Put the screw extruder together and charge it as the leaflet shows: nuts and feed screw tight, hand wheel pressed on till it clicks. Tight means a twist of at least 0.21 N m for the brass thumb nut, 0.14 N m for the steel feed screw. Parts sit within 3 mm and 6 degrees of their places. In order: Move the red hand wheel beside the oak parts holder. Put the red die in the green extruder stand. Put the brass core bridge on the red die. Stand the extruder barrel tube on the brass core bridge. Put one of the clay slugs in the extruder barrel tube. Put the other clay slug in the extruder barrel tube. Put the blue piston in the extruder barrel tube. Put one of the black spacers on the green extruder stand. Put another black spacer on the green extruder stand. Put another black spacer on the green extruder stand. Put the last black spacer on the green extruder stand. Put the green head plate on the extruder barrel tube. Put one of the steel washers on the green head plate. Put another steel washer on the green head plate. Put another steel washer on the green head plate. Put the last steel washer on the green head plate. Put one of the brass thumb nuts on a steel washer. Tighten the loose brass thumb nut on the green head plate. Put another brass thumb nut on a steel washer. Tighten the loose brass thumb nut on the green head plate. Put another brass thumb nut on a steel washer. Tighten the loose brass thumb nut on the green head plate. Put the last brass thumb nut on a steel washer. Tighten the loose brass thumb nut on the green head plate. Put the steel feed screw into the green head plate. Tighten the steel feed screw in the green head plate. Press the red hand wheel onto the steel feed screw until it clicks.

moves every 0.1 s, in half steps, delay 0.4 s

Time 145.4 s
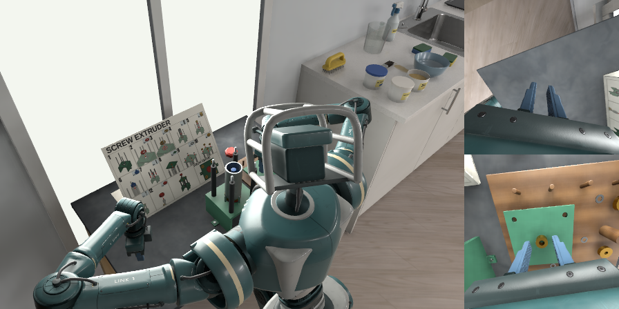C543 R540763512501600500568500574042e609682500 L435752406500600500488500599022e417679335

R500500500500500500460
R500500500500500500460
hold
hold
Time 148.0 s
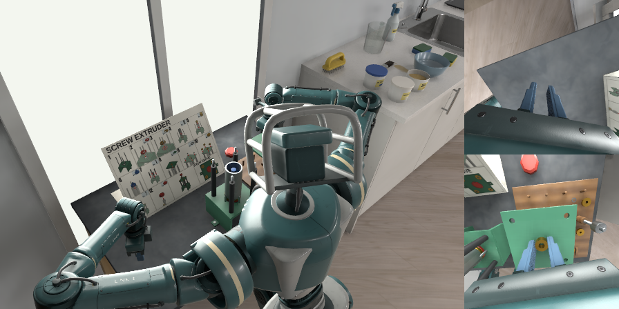C543 R539724511500600500567500574024e612672496 L435752406500600500488500599022e417679335

R443446438
R441448436
R441450436e442452493
R445458439e445456489
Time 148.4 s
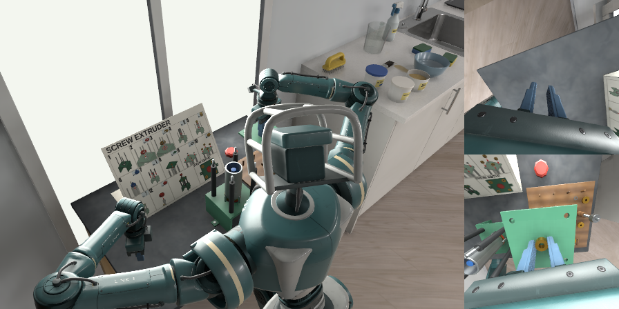C543 R531708502501600500567500574024e604663497 L435752406500600500488500599022e417679335

R452472446e451466490
R469498467e468486497
R486520486e488500502
R498520498
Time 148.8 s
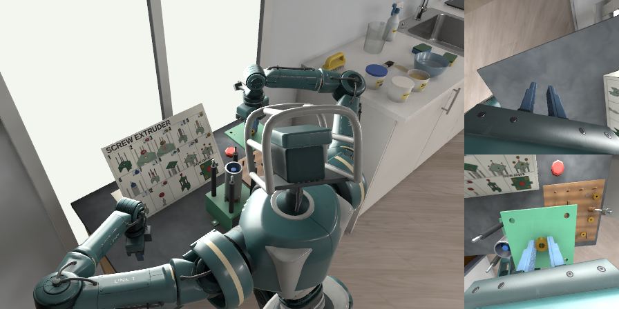C543 R518698488501600500567499574024e591653496 L435753406500600500488500599022e417679335

R500506500
hold
R500498500
R500498498
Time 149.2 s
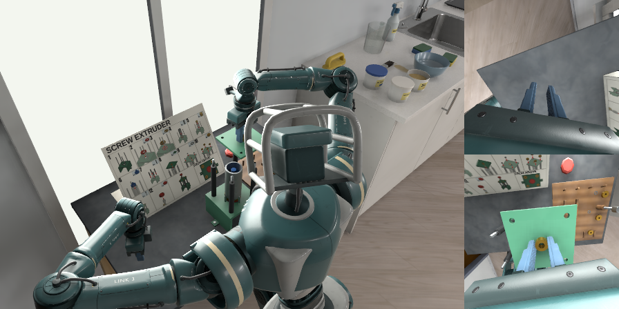C543 R514700483501600500567499574024e587652496 L435752406500600500488500599022e417679335

R496500487
R488502472
R483504457
R478506444
